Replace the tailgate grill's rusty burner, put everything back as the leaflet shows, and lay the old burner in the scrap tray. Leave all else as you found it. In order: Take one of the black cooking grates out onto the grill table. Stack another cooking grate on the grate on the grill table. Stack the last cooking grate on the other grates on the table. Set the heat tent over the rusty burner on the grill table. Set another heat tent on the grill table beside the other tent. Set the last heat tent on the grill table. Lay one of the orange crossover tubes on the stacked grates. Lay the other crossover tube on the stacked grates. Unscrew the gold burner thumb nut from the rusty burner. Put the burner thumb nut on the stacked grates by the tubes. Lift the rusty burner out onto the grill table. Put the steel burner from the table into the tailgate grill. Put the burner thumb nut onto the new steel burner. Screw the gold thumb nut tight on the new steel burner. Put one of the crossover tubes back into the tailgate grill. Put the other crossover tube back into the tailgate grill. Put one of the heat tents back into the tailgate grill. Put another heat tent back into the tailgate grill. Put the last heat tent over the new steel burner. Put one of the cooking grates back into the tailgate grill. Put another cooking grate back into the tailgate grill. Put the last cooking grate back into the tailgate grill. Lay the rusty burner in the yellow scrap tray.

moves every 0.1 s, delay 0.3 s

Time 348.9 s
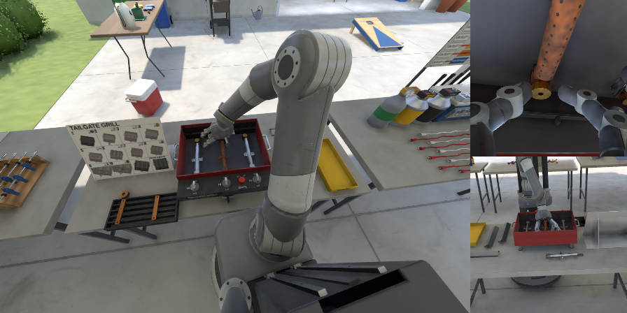C556 R477671401481591538405493469031t500468676i530595676m500522676r470594677e531537319 E485555

Rt500521493
Rt500522493
Rt500523492
R492501494t500524491
Rt500524491
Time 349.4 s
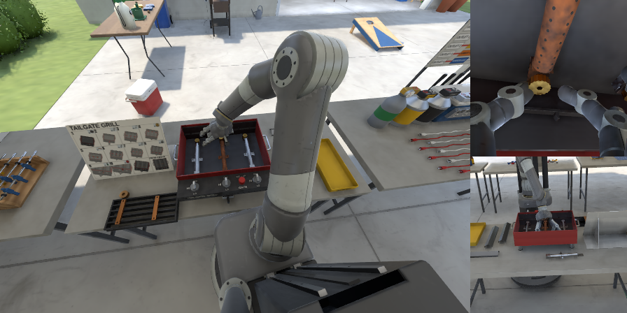C556 R476671403481590538406493468029t500470676i530595676m500522676r470594677e531538320 E485555

R493501494t500524491
R498500497t500525490
R504500501
R508500504
R511500504
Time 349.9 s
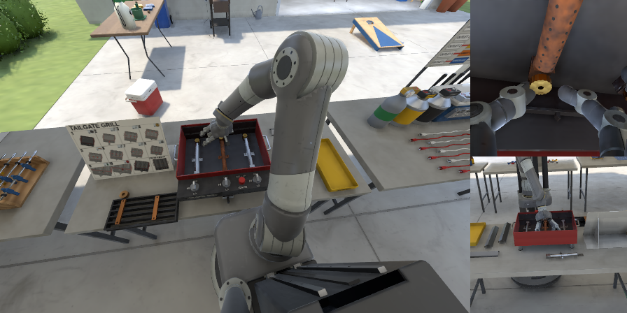C556 R477671404480590538406493467025t500474675i530595676m500522676r470594677e532538321 E485555

R512500499t500511495
R512500495t500504498
R510501493499501500500t500499500
R507502492t500494502m500493497
R505502493t500491504m500488497
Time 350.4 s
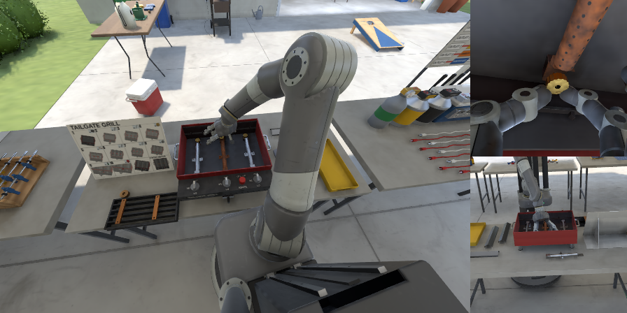C556 R483671406480590538406493467011t500493668i530595676m500527678r470594677e537538321 E485555

R505502494t500489505m500485496
R505501496t500488504m500483495
R506501498t500490503m500481494
R507501498t500493502m500479494
Rm500477493
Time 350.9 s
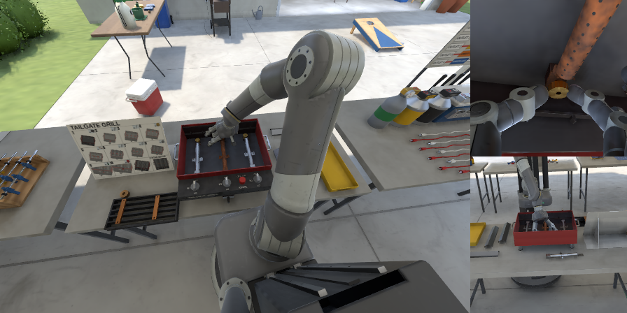C556 R484671403479590538406492467025t500484671i530595676m500533679r470594677e537537319 E485555

Rm500476493
R506501501m500474492
Rm500474492
Rm500474491
Rm500476492
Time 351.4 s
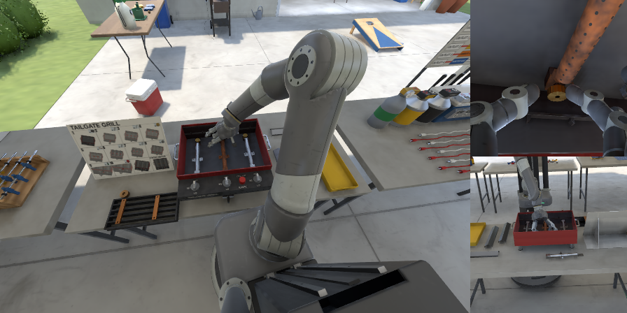C556 R484671401479590537406492467031t500476674i530595676m500530678r470594677e538537319 E485555

Rm500476492
R505501505m500476492
R500500503
R494499500m500476491
R491500495m500479492
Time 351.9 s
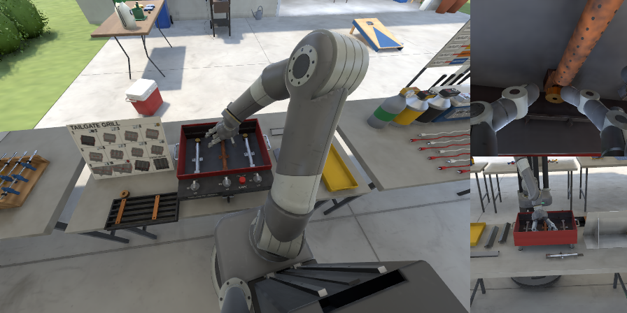C556 R484671401479591537406492466025t500476674i530595676m500525676r470594677e538537319 E485555

R491500492
R489499496m500490496
R487499502t500501500m500498499
R489499505m500504502
R491499507t500505499m500508503
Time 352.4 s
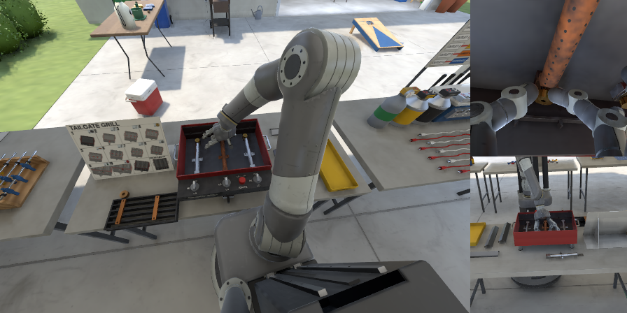C556 R479671398480591537406492468008t500474674i530595676m500505670r470594677e532536317 E485555

R491500508t500506499m500512504
R492501506t500508499m500512504
R492502504t500511498m500511503
R492502503t500513498m500508503
R492502502t500515497
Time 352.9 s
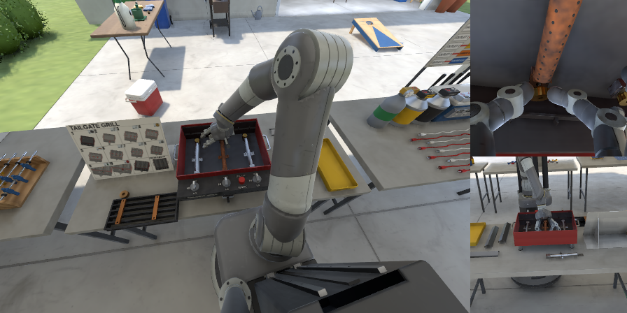C556 R477671400481591538405493469020t500469675i530595676m500512673r470594677e530536319 E485555

R491502502t500516496
R491502501t500517495m500501500
R492502500t500518495
R499501501t500519494
R506501504t500519494
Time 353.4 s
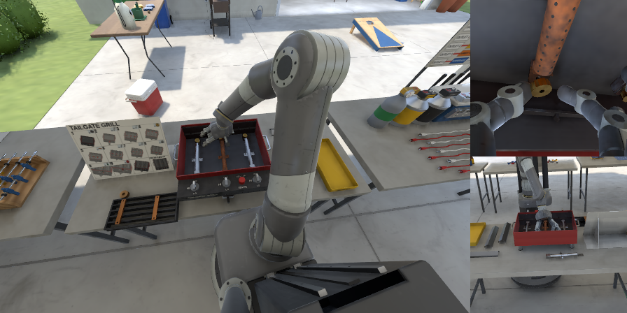C556 R476671402481591538405493468029t500469676i530595676m500521676r470594677e530537320 E485555

R510501506t500517494
R513501506t500513495
R514501501500500500500t500507497
R514501497t500497501
R510501494t500489503
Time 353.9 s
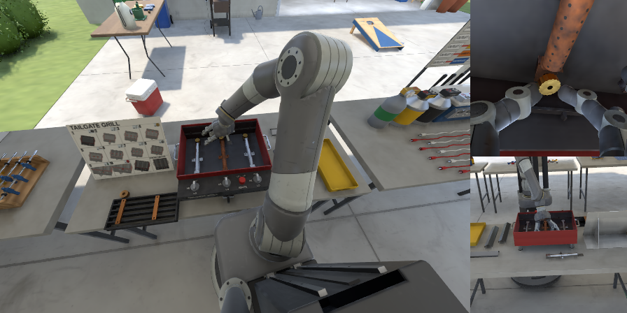C556 R480671405480591537406493468014t500485672i530595676m500522676r470594677e535539322 E485555

R506502493t500488504m500492498
R504502494t500490503m500488497
R504502495m500486497
R505502497m500484496
R506502498m500482495
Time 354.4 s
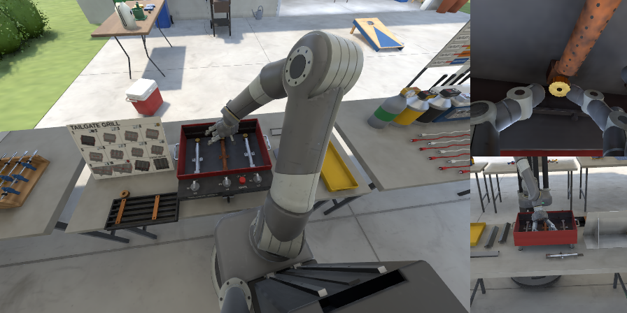C556 R484671404480590538406492468029t500480673i530595676m500532678r470594677e537537320 E485555

R506501498m500481494
R506501498m500479494
R500502496m500477493
R493502493m500476493
R490501490m500479493
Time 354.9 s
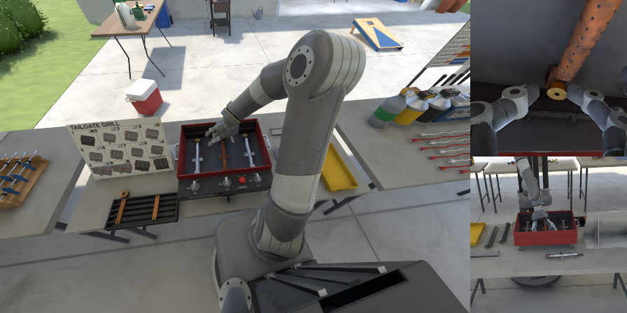C556 R484671402480590538406492467032t500476674i530595676m500531678r470594677e537537319 E485555

R489499489m500485494
R488499495m500493497
R487500502m500499500
R490500506m500507504
R492501507t500504499m500513505
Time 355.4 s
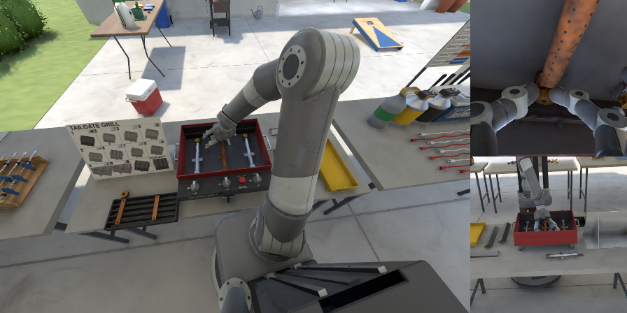C556 R479671398480590538406493468009t500475674i530595676m500508671r470594677e531535317 E485555

R493501507t500507499m500513505
R493501506t500509499m500509503
R492501505t500512498m500505501
R493501504t500513497
R492501503t500516496
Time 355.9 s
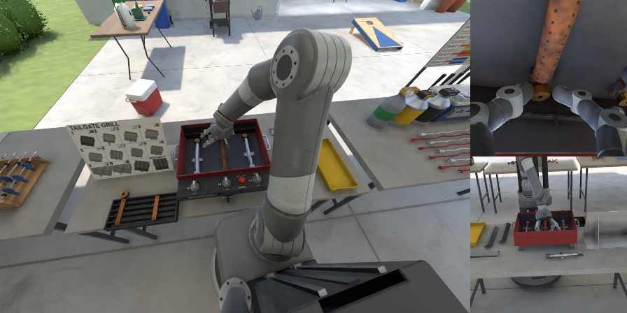C556 R477671400481591538405493469028t500468675i530595676m500519676r470594677e530536318 E485555

R492502502t500517496
R492502501t500518495
R492501500t500519495
R497501502t500520494
R504501504t500520494
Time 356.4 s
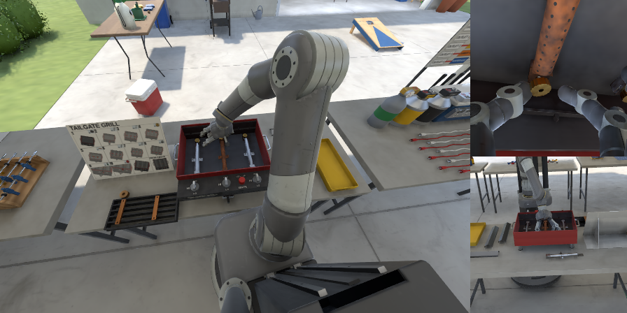C556 R477671402481591538405494468030t500469676i530595676m500522676r470594677e530537320 E485555

R509501507t500518493
R512501507
R514501501
R514501496t500499500
R510501494t500491504
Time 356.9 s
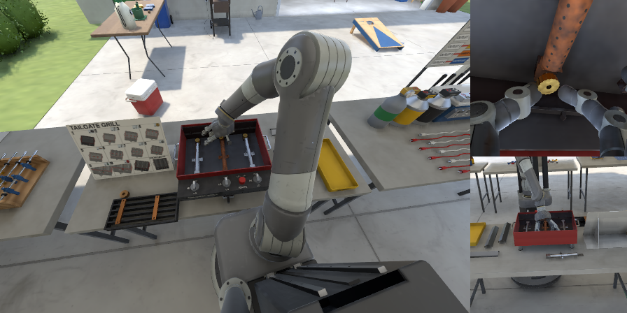C556 R480671405480591538406493468014t500485671i530595676m500522676r470594677e535538322 E485555

R506502493t500488504m500493498
R505502494t500489504m500489498
R505502496m500487497
R505501498m500485496
R506501498m500483496
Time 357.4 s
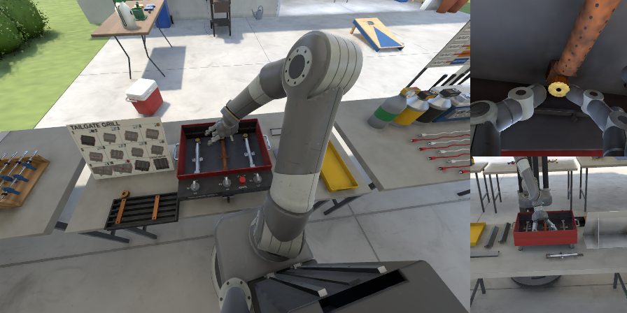C556 R484671403480590538406492468027t500481672i530595676m500531678r470594677e536537320 E485555

R505502498m500481495
Rm500479494
Rm500478494
Rm500478493
Rm500477493
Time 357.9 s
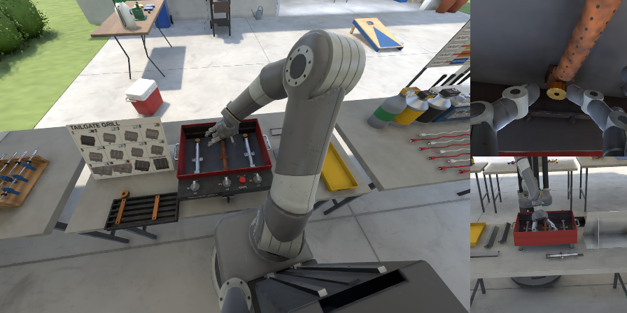C556 R484671402479590538406492467031t500476674i530595676m500530678r470594677e536537319 E485555

R507501501m500476492
R509501500m500475492
Rm500475491
Rm500473491
Rm500473490
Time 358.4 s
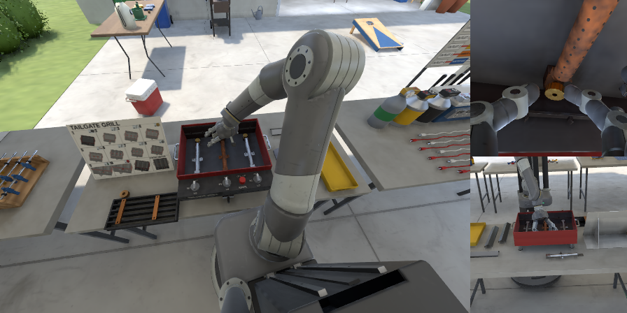C556 R484671402479590538406492467029t500476674i530595676m500528678r470594677e537537319 E485555

Rm500472490
R507502502t500498500m500473489
R503502501m500472489
R500501501t500498500m500474489
R499501501m500476490
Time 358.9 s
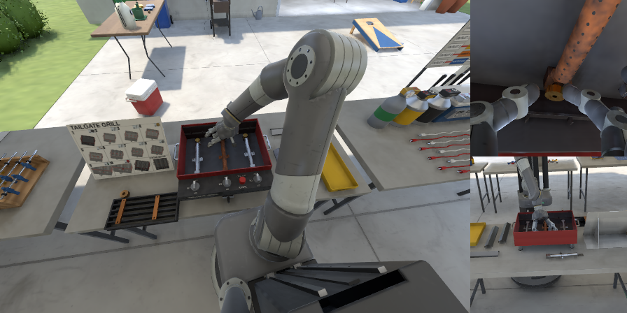C556 R484671401479590537406492467027t500476674i530595676m500527677r470594677e537537319 E485555

R499501501t500499500
R498501503m500482492
R497500505m500485494
R499500505m500488495
Rm500491497
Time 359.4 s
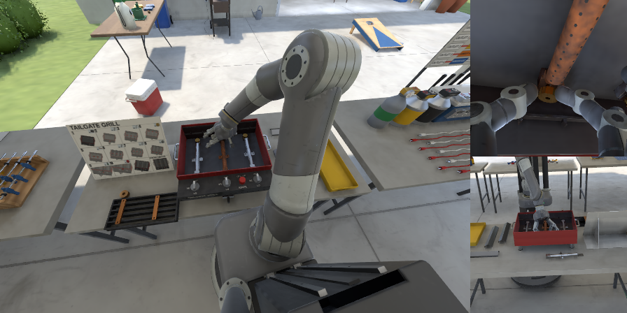C556 R481671400480591537406492467019t500474674i530595676m500516673r470594677e534537319 E485555

Rm500493498
Rt500502500m500495499
Rm500497500
Rm500498500
Rm500499500
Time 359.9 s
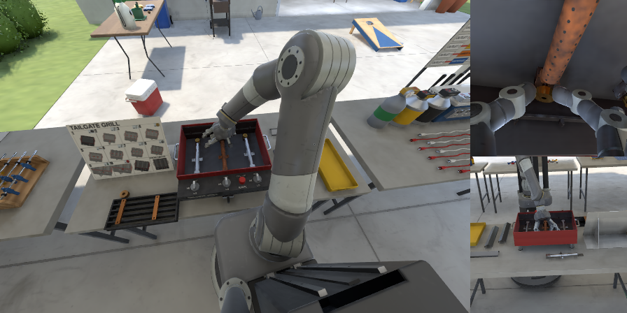C556 R480672401480591537406493467019t500473674i530595676m500514673r470594677e533537319 E485555

Rt500502499m500501500
Rm500502500
Rm500503500
R500500502m500503501
Rm500503501
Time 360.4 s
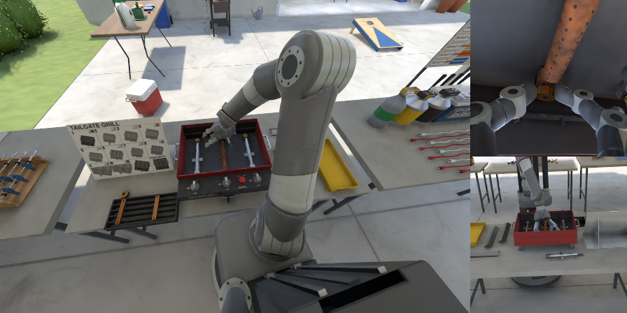C556 R480671401480591537406493468021t500474674i530595676m500518674r470594677e533537319 E485555

Rm500503501
Rm500502501
Rm500502501
Rt500499501
Ri500504498r500504498
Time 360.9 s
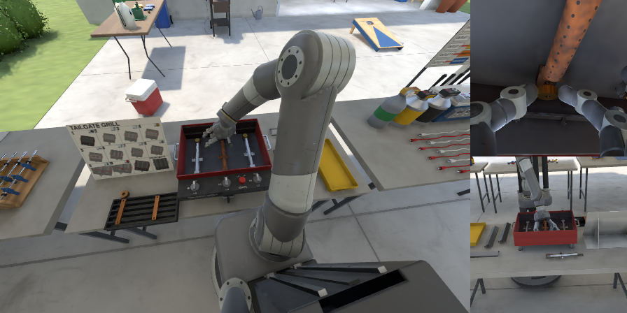C556 R480671402480591537406493468025t500475674i530595676m500522676r470594677e533537319 E485555

Rt500498501i500515492m500502501r500516491
R500500500500502500500t500497501i500520488m500503501r500523486
R500500500500504500500t500502501i500525483m500498501r500526482
R500500499i500518487
Rt500503501m500497501
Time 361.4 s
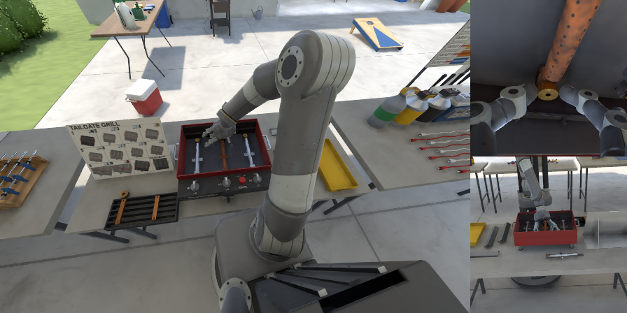C556 R480671402480591538405493468028t500473675i530603672m500524677r470603672e532537319 E485555

Rt500504501m500496501
Rt500504500m500496500
Rt500505500m500495500
R500500500500498500500t500505498i500499501m500492497r500499501
R500500500500493500500t500512495i500496504m500481492r500495504
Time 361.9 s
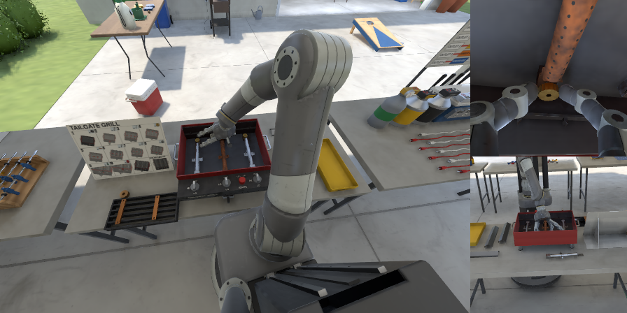C556 R480672401482591538405493471023t500476676i530625657m500522678r470624657e531537319 E485555

R501500500500489500500t500520492i500493506m500470486r500493506
R501500500500487500500t500521491i500492507m500470486r500492506
R501499500500486500500i500492506m500470486r500492506
R501498500500486501500i500492506r500492506
R501498501500487501500i500492506r500492505
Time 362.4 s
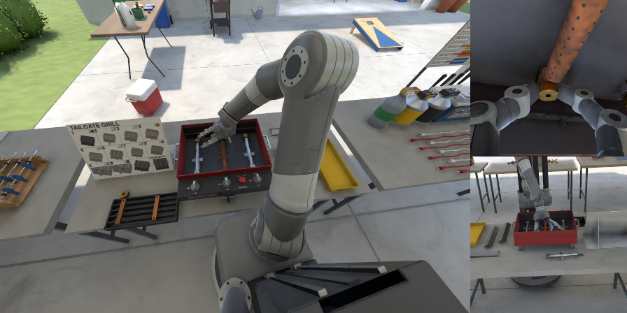C556 R480672401477591536409493460018t500478676i530620661m500519677r470620661e539539321 E485555

R501499501500489500500i500492505r500492505
R500499501500492500500i500493504r500492505
R500499501500496501500i500497502r500492505
Ri500495503r500492504
Ri500494503r500492504
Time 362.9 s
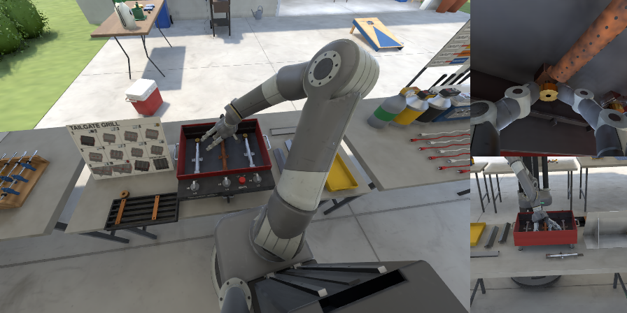C556 R480671402470591530421493439018t500478675i530608670m500519677r470608669e552544325 E485555

Ri500497502r500493504
Ri500497501
Ri500497501e494497498
Ri500498501e487493496
Ri500497501e484492496
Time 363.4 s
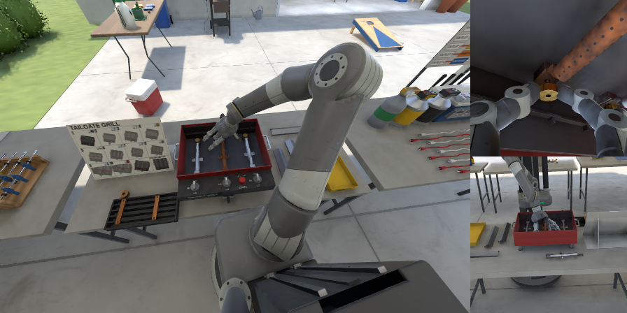C556 R480671402468590529422493437018t500478675i530602673m500519677r470597675e553545325 E485555

Ri500497501e485493496
Re485494496
Ri500497501e486494496
Re486495496
Re486496496
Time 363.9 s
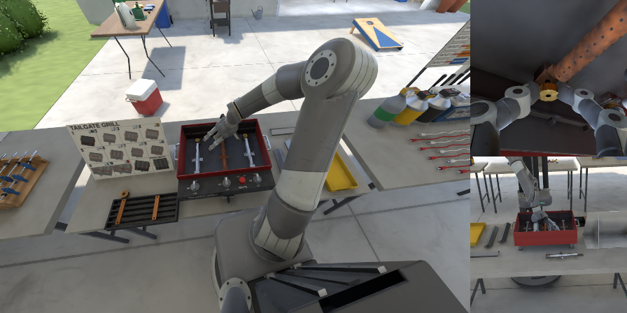C556 R480671402468590529422493438018t500478675i530597675m500519677r470595676e546541323 E485555

Re487496496
Re487496496
Re487496497
Re488497497
R500499499
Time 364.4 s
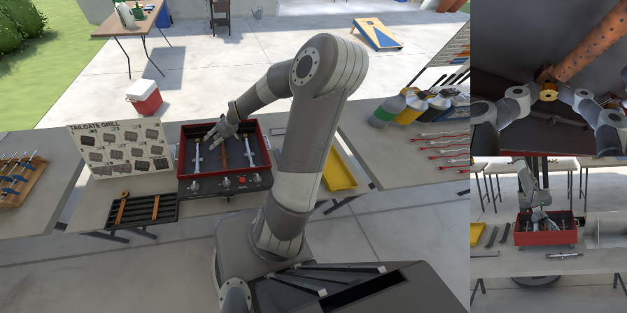C556 R480671402468590529422493438018t500478675i530595676m500519677r470595677e538538321 E485555

R500497499e493497496
R501494500
R499490500
R500486499
R498479493499501500500
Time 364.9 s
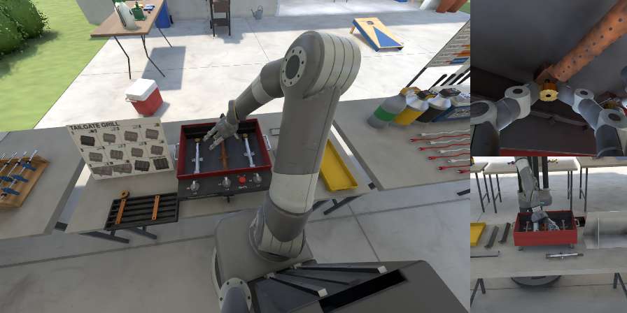C556 R480670402468590529422493438018t500478675i530595676m500519677r470595677e534537319 E485555

R495474488499503500500
R494473485500504499500
R493475483500503499500
R489480480500503500500
R485484477500504500500
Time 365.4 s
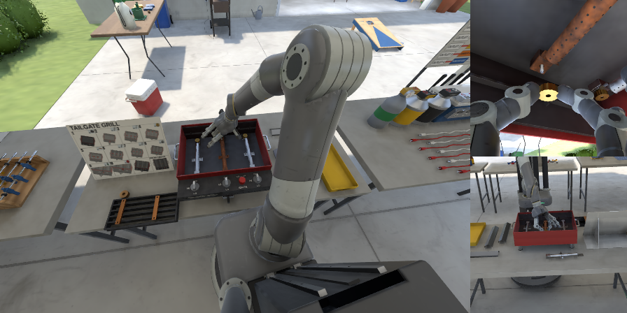C556 R479659398469591529420492440018t500478675i530595676m500519677r470595677e531531308 E485555

R484484475500504500500
R484482475500503500500
R485482475499503500500
R483485474499504500500
R477492470500505500500
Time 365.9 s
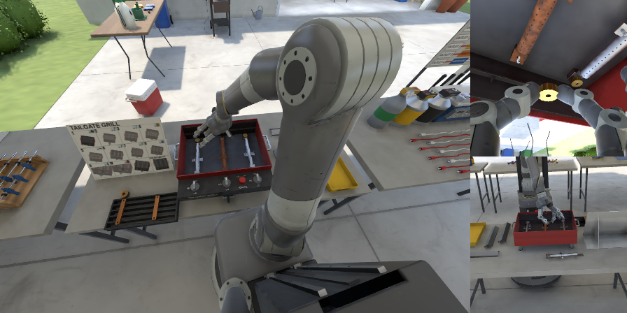C556 R472649386472590532416493446018t500478675i530595676m500519677r470595677e526525291 E485555

R472498465500505500500
R470501463499505500500
R470501464499505500500
R470500465500505500500
R469499465500505500500
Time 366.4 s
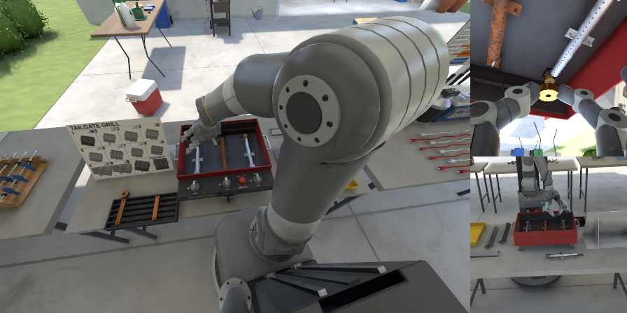C556 R460643369475590534412493453018t500478675i530595676m500519677r470595677e523523278 E485555

R469500465499505500500
R468501465499505501500
R468500464499505501500
R469502463500505500500
R470509464500506500500
